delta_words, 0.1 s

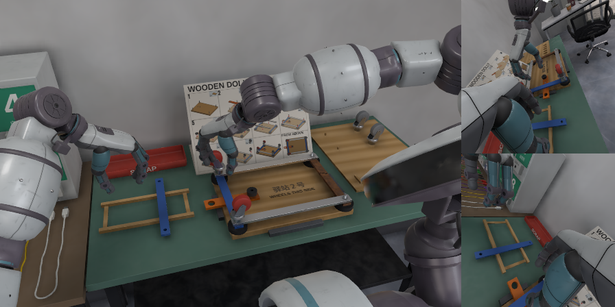R -47 593 810, -1 100 0, -76 -1 65, 55, tips 22 20 153, 29 96 154, 6 95 154. L -273 560 701, 0 100 0, -83 0 -56, 50, tips 21 -23 153, 30 -93 155, 6 -93 154. Base. Camera 771, -1 57 82, 100 3 0

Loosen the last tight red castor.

R right 15 near 23 cw 10 tipright 1 close 1t500500500i500500500m500500500 L right 0 tipaway 0 open 1t500500500i500500500 B500500500
